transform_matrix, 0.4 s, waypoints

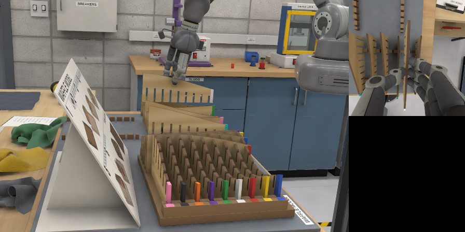R 574 -77 168, 23 1 -97, 36 -93 7, 0, tips 0 -13 175, 30 10 178, 0 10 178, -30 10 178. Base. Camera 275 1353 428, 19 -94 -27, -98 -21 5
matrix: 0.906 0.359 0.225 0.574 0.366 -0.931 0.012 -0.077 0.214 0.071 -0.974 0.168; gripper: 0.000; thumb: 0.000 -0.013 0.175; index: 0.030 0.010 0.178; middle: 0.000 0.010 0.178; ring: -0.030 0.010 0.178
base: 0.000 0.000 0.000

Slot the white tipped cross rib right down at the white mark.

matrix: 0.906 0.360 0.222 0.555 0.366 -0.931 0.014 -0.020 0.212 0.068 -0.975 0.210; thumb: 0.000 0.014 0.160; index: 0.030 -0.005 0.171; middle: 0.000 -0.003 0.172; ring: -0.030 -0.005 0.172
